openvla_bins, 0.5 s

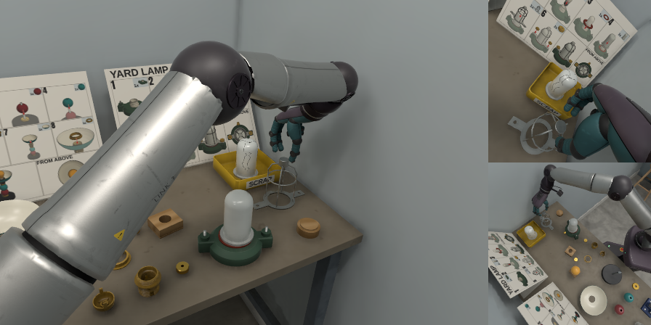R 99 -27 881, -6 86 50, -50 -46 74, 43, tips 15 17 125, 24 75 125, 6 76 126, -10 40 66, -21 39 60. Camera 558, 6 -86 -50

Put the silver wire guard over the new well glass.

127 139 133 128 128 128 100 128 131 128 128 127 128 128 126 127 128 128 128 128 128 128
